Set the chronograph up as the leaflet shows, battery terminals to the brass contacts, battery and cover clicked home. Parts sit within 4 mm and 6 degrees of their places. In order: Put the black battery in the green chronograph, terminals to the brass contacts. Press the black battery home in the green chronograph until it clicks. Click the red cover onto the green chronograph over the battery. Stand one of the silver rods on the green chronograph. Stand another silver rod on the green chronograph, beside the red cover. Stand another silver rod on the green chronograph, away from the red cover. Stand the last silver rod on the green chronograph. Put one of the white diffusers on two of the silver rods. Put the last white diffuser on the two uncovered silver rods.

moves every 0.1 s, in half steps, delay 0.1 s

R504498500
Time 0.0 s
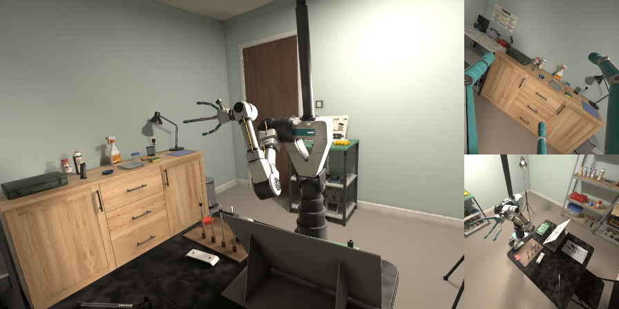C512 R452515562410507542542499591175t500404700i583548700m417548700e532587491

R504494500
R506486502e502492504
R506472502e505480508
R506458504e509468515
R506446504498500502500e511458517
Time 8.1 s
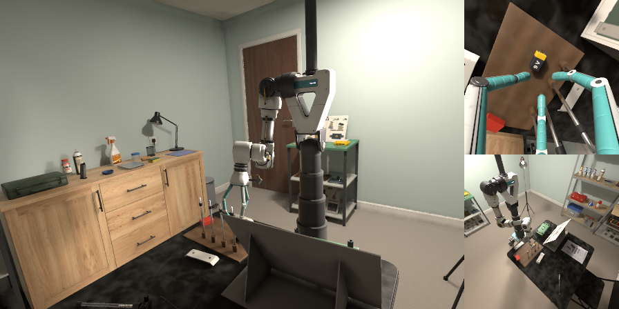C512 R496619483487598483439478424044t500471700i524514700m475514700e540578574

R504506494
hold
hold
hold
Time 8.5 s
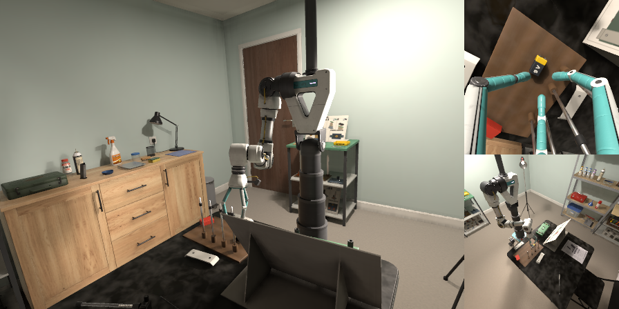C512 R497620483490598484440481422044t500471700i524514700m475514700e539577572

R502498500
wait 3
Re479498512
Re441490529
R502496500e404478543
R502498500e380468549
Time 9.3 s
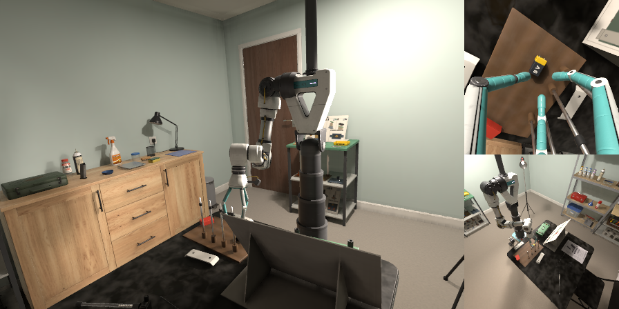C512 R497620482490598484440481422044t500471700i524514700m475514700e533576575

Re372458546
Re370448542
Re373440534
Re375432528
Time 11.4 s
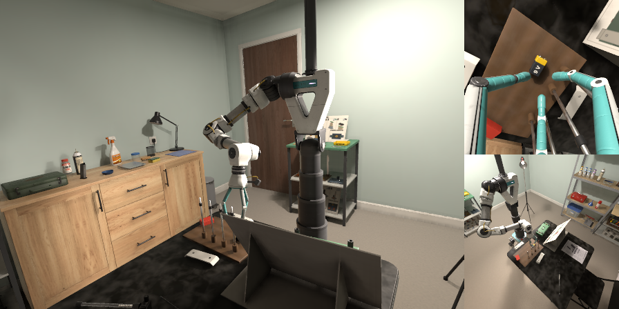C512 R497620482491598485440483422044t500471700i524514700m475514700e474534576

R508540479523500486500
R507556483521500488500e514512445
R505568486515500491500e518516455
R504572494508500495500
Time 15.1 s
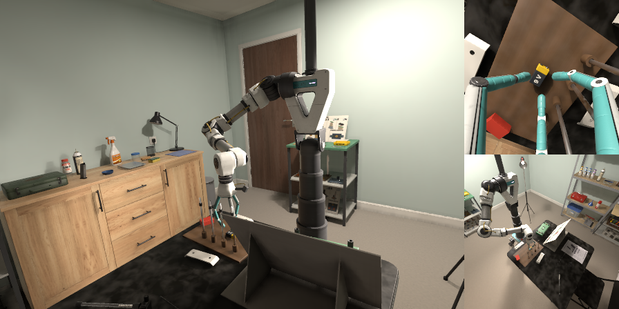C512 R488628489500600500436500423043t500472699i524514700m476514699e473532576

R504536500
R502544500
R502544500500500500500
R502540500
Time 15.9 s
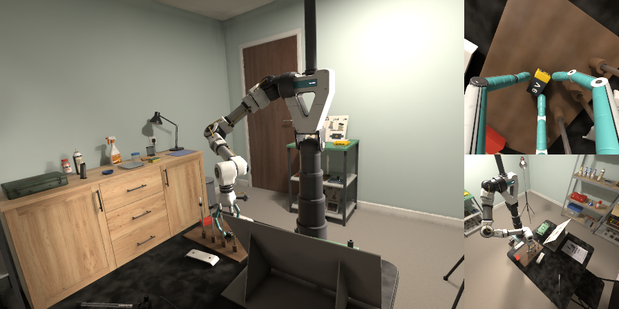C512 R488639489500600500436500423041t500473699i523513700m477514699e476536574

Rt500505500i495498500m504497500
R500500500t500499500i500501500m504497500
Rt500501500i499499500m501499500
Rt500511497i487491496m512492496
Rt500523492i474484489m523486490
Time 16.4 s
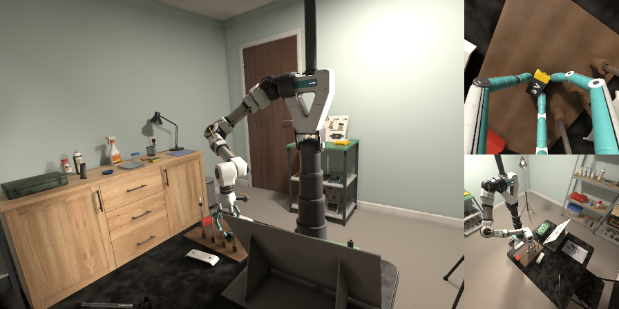C512 R488640489500600500436500423035t500475700i521512700m481512700e476537574

Rt500530489i467480485m531481486
Rt500530489i478481489m522481489
Rt500532488i488479492m513479492
Rt500529490i490477493m512478492
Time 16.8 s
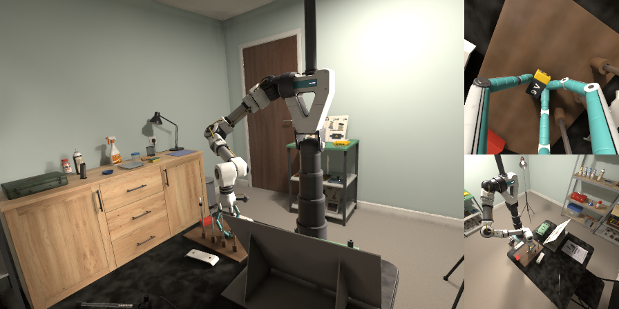C512 R487640489500600500436500423018t500478699i504511695m495511695e476537574

Ri491476493m511477493
Rm510476492
Ri480481489m519482489
R504496500
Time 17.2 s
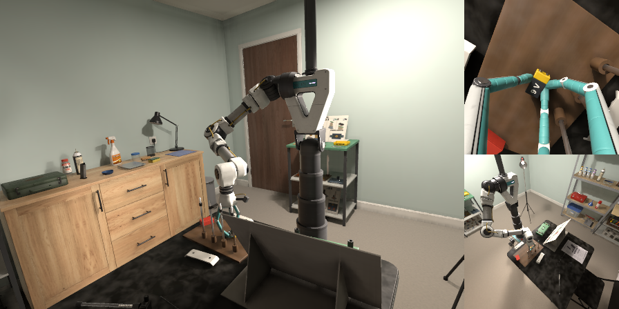C512 R487640489500600500436500423017t500477699i505509696m495509696e476537574

hold
hold
hold
R504482500
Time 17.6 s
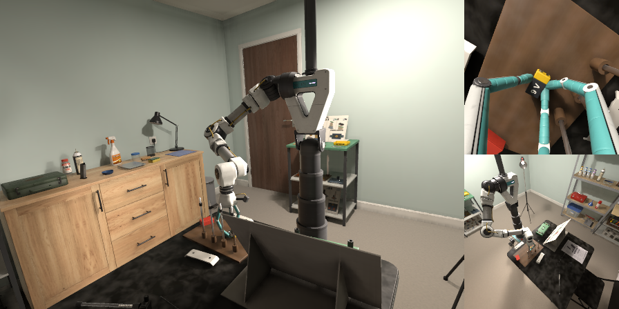C512 R488640489500600500436500423017t500477699i504510696m495510696e476537574

R506468500
R516448495498496502500
R529440492494490506500
R541440489489478509500
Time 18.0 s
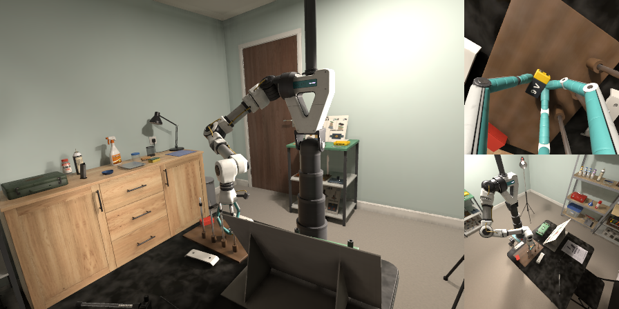C512 R489634488499600498438498422017t500477699i504510696m495510696e474535575

R549448492483470515500
R551458494481462517500
R549466494481458517500e494492524
R545470492483456517500e494492520
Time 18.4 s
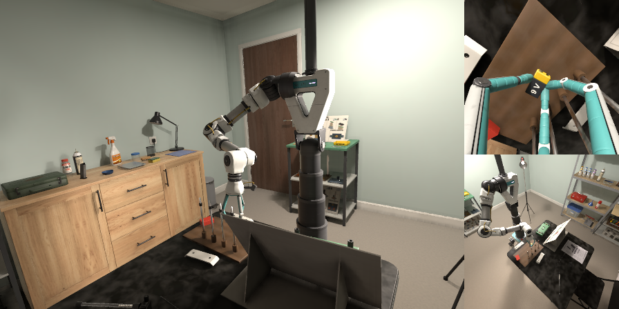C512 R496626486492599488453486413017t500477699i504510696m495510696e474534578

R541474491485454517500e495492516
R541476491484454519500e497496516
R539478491484454519500
R539480491484456519500
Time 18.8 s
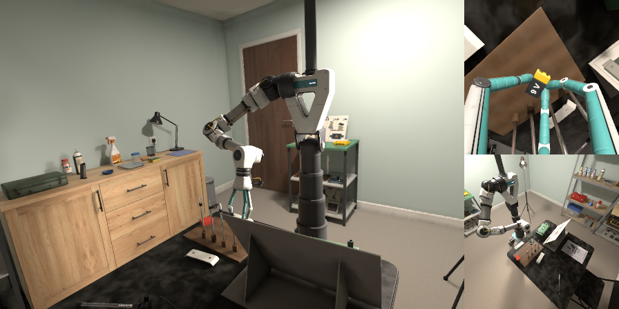C512 R501623484487597477478475406017t500477699i504510696m495510696e473534580

R539482489484456519500
R541482489486456521500
R543482489486454523500
R543484489486454523500
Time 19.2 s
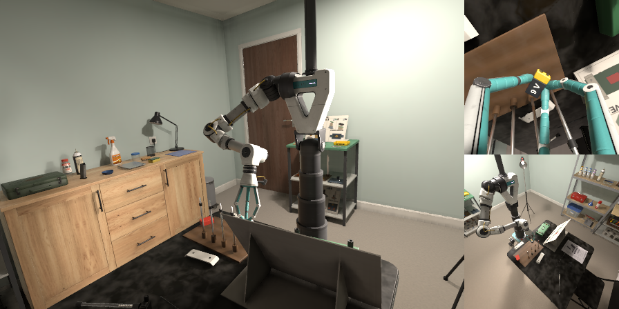C512 R507620481483593467504467406017t500477699i504510696m495510696e474534581

R543484489488454521500
R543486487492454521500e498498494
R541486485494454522500e495494486
R541488483498454520500
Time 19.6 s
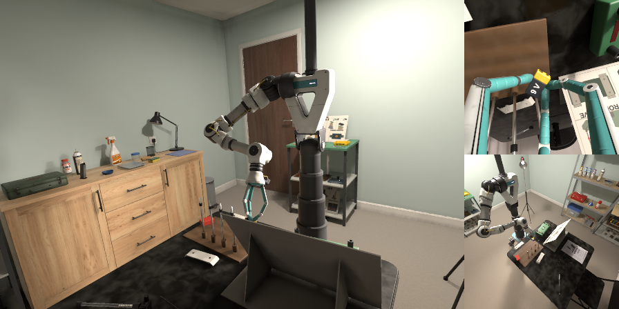C512 R513617479482589457532464412017t500477699i504510696m495510696e474535580

R541488485503454518500
R543488483505452518500
R543490483505452518500
R546490482505452518500
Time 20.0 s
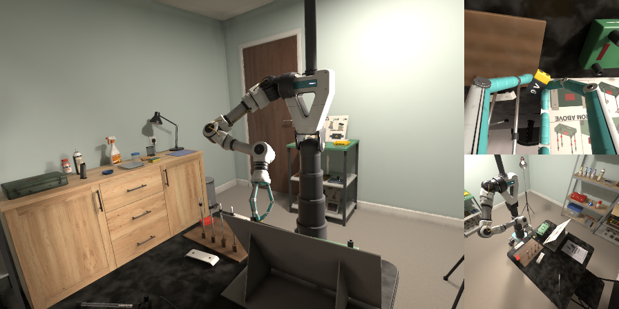C512 R519616475485588454557470423017t500477699i504510696m495510696e474534575

R544492481507452519500
R546492482507452519500
R544494481507452519500e496482454
R544494479505452518500e496480454
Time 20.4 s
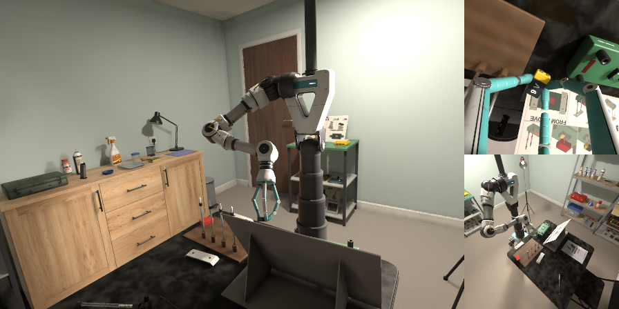C512 R526615472488588454577479440017t500477699i504510696m495510696e473533568

R544494479505452518500
R546494482503454518500
R546496482503454518500
R548496482502454520500
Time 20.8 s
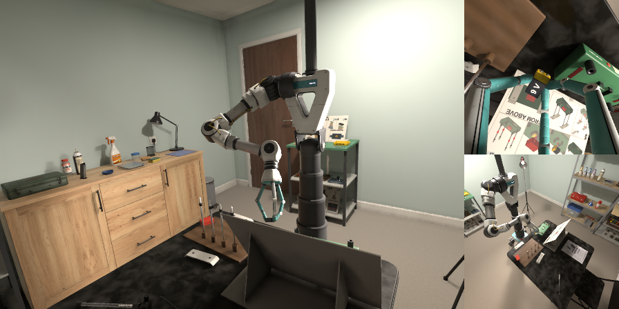C512 R533614469491588452592488461017t500477699i504510696m495510696e473530561

R546498482502452520500
R548498482502452520500
R545500484505452518500
R546500482507452519500e507472438
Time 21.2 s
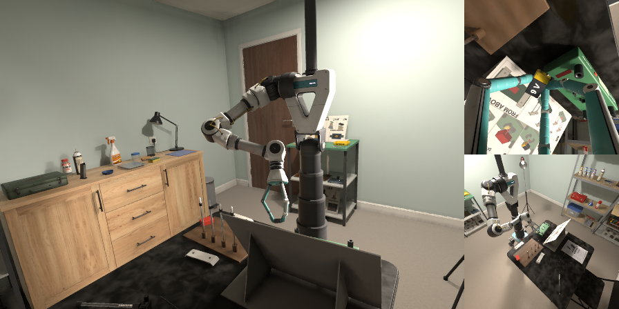C512 R540614466494587452599499486017t500477699i504510696m495510696e475529552

R544502479511454519500e508466430
R542502475513454517500e510460425
R542502475517454517500
R542500477519454516500
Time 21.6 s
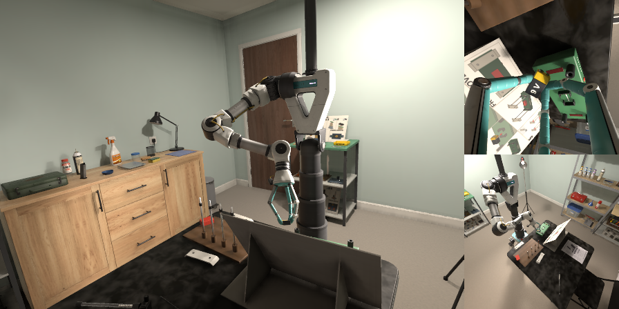C512 R547615462497590456599509512017t500477699i504510696m495510696e476523541

R542500477519454516500
R542502477521456514500
R542504479521456514500
R540506479521456514500
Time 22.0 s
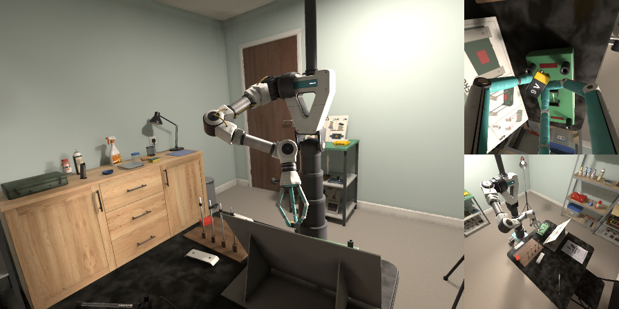C512 R554616459499594466592514537017t500477699i504510696m495510696e481516527

R538508479521454514500
R538508479521454512500
R536508479521454512500
R540510477521454510500
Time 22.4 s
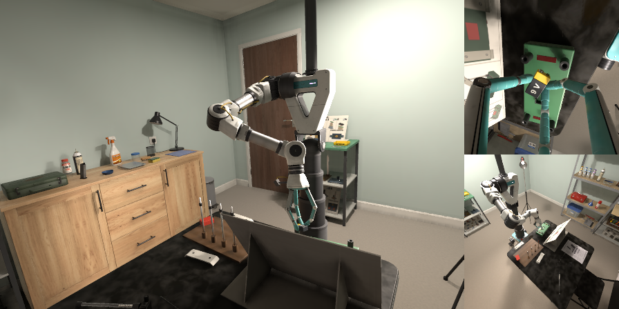C512 R559618457500597477579514560017t500477699i504510696m495510696e487509515

R542512475523454510500
R548514472525456508500
R551516468525460508500i482480489m519481489
R555520468522468506500e581486438
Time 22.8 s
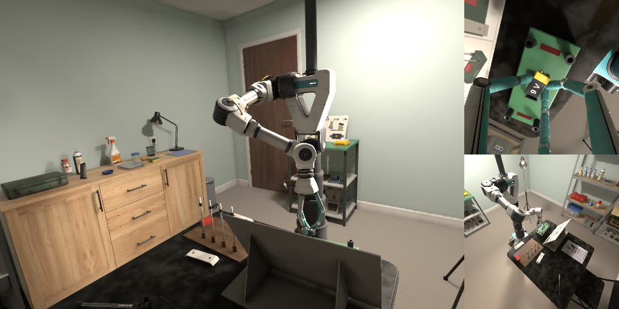C512 R566621453500599490561508579017t500477699i504510696m495510696e498504504

R551520470516476503500
R542520477
R529518484504492500500
R519512491
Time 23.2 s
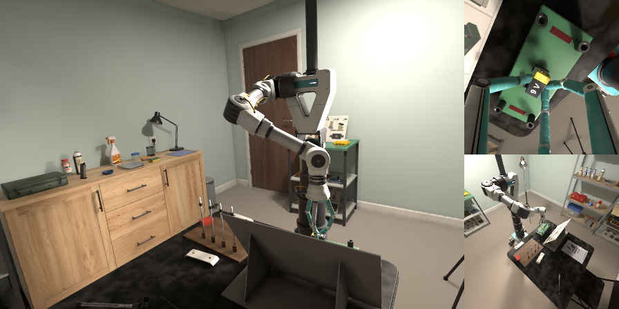C512 R573625450499600497553503585017t500477699i504510696m495510696e508504497

hold
hold
R502500500
hold
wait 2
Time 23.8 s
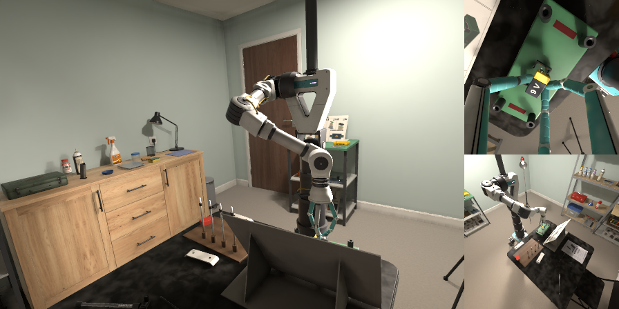C512 R574626449499600497552503585017t500477699i504510696m495510696e509505497

hold
hold
R502500500
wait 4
R498498500
R494500498
R492504495
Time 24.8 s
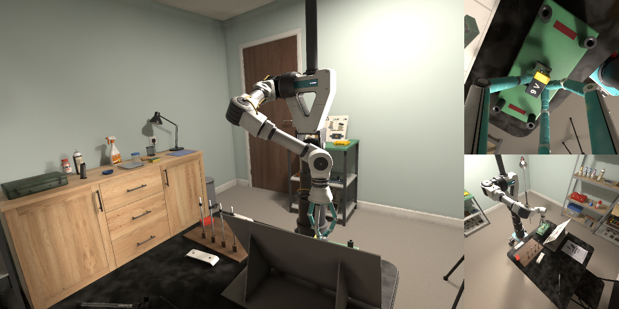C512 R573626449499600497552503585017t500477699i504510696m495510696e509506497

R494508498
R500512498
R502512500
R504512498
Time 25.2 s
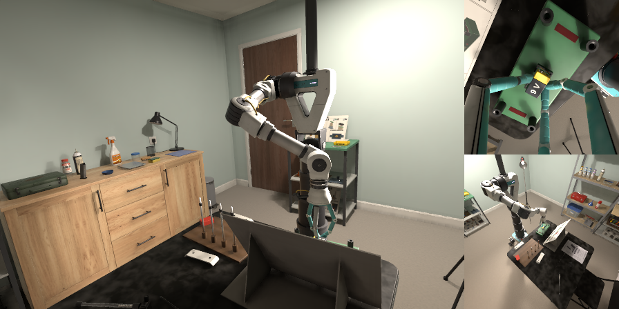C512 R572627449499600497552503585017t500477699i504510696m496510696e509507497

R504510500
R504510500
R502510500
R502512500
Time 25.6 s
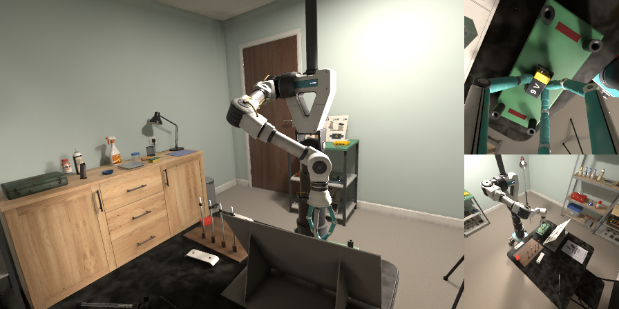C512 R572629448499600497552503585017t500477699i504510696m496510696e510508497

hold
hold
R502498500
hold
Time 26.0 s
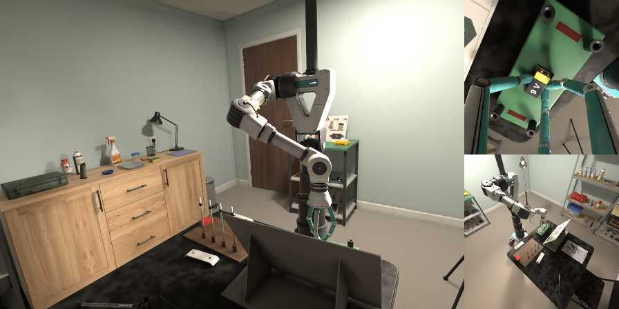C512 R572630448499600496552503585017t500477699i504510696m496510696e510508497

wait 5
R504498500t500523493i486486492m514486492
Rt500508498i495495498m505495498
R504496498t500499500i501500500m499500500
Rt500499500i501501500m499501500
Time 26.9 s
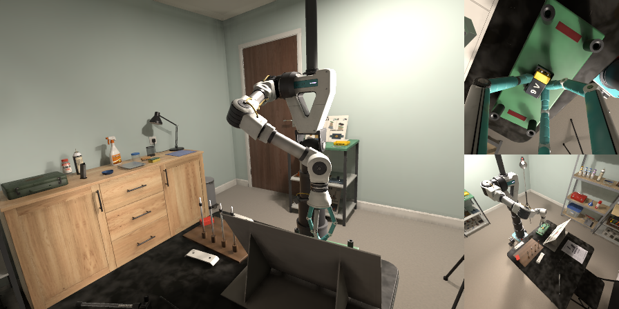C512 R573629448499600497552503585019t500476699i505511696m495511696e510508497

R504496498t500499500i501501500m498501500
R502486500t500498500i502501500m498501500
R502476502t500494500i508502501m492502501
R500470502t500491500i517504502m484504502
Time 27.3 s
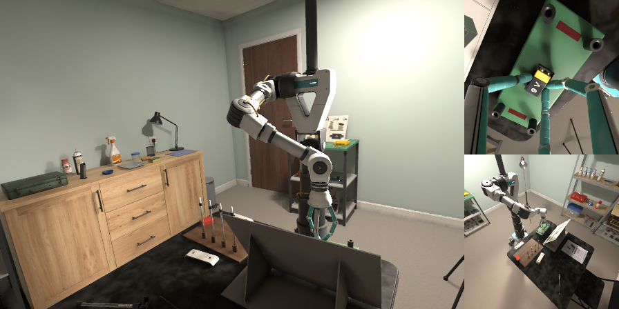C512 R573628448499600496552503585026t500472699i508513696m492513696e509507497

R498472500t500503500i506496503m493496503
R498480494t500511500i497492502m503492502
R497488492i493493501m506493501
Rt500511500i497497500m503498500
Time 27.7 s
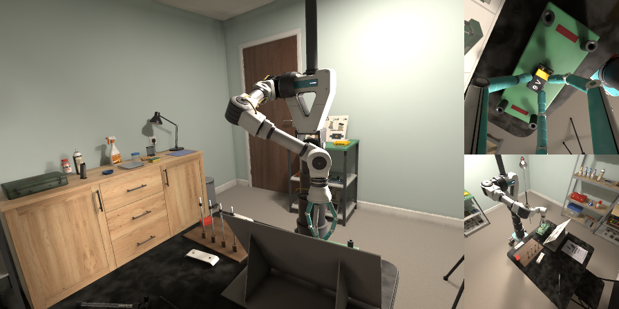C512 R572625448499600496552503585021t500479699i512507699m487507699e508505497

R500498496t500511500i497498500m504498500
Rt500503499i495497498m505497498
Rt500509496i483490494m517490494
Rt500502501i499500501m501499501
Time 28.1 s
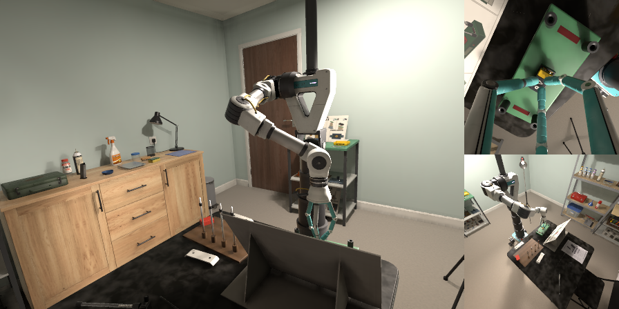C512 R572624447499600497552503585005t500487698i506503697m494503697e508505497

Rt500509498i494496498m506496498
Rt500496502i504504502m496504502
R502498500t500499500i501501500m500501500
Rt500498502i504503502m497503502
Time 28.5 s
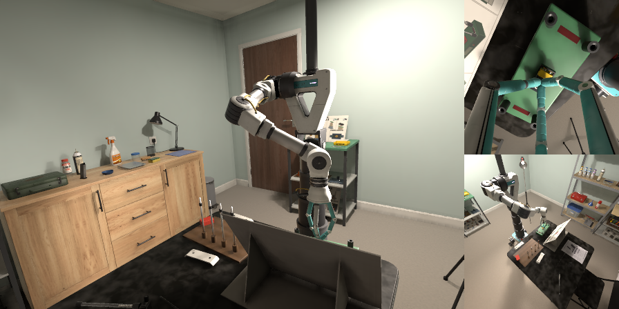C512 R572625447499600497552503585005t500489699i507504698m493504698e508505497

R502502500
R502506500
R502512500
R502512500
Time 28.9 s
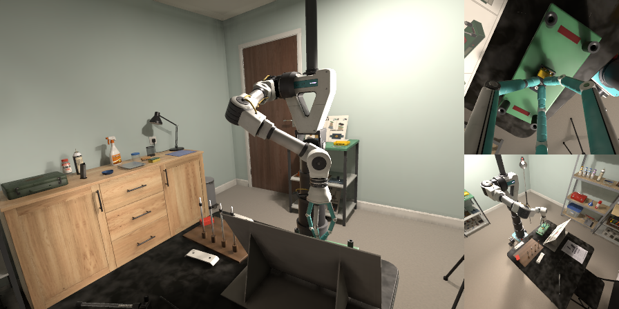C512 R572625447499600497552503585007t500490700i509505700m492505699e508505497

R502514500m499500500
R502516502
R502516502
hold
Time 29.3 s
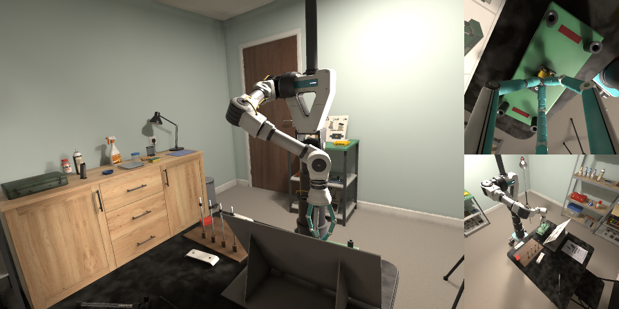C512 R572627447499600496552503585007t500490700i509505699m491505699e509506497

R502498500
hold
Rm499501501
hold
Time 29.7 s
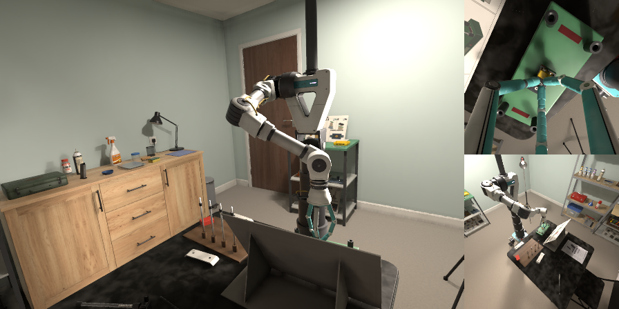C512 R572627447499600497552503585007t500490700i509505699m491505699e509506497

hold
Ri501501501
hold
R500488502
R498474504t500498500i503502501m498501500
R485462515t500492500i507504500m494504500
R470456530498502500500t500487500i511506500m489506500
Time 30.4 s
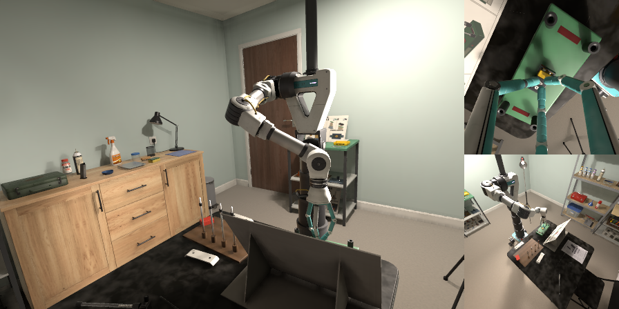C512 R571624448499600496552503585013t500487700i512507700m489506700e507504498

R448462546490510499500t500484500i514508499m486508500
R431470559482518499500t500483500i515508500m485509500
R425480566474526496500t500483500i515509500m485509500
R426488568470532494500t500485500i514508500m486508500
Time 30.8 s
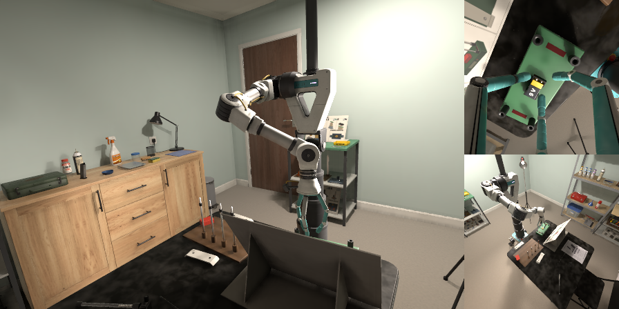C512 R561619455499599489558510581055t500465700i529517700m471517700e494501506

R433492565470538494500t500490500
R437496563470540494500
R439498557470542494500
R440500553470542494500e435578639
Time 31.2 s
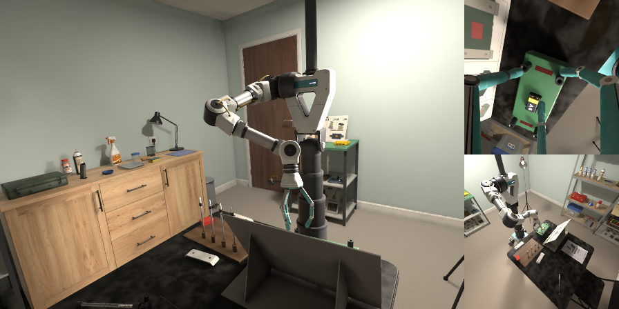C512 R550618464498596473574519565075t500456700i538522700m462522700e480508524

R440502553470542494500e446582648
R435504555472542494500
R431506557474544494500
R429508559478546494500
